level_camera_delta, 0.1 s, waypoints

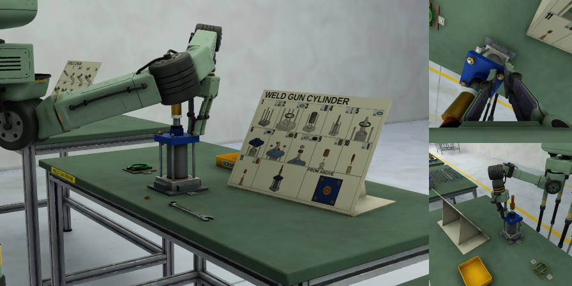R -53 237 1654, -14 99 2, 88 14 -46, 13. Base. Camera 408, 0 17 99, 100 0 0

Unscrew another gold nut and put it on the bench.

R497501501510438498497 B500500500
